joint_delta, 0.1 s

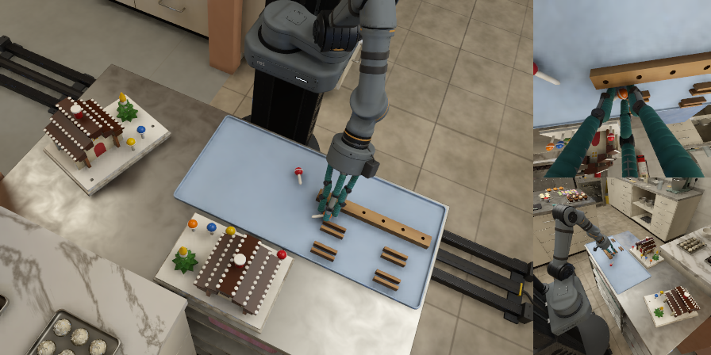R joints -79 48 25 121 -58 17 41, 497 330 25, 47 5 -88, -53 82 -24, 28. Torso joints 654. Base. Camera 1060 332 1008, -50 -16 -85, -43 90 8

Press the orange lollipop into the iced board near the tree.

R500500500500500500500485
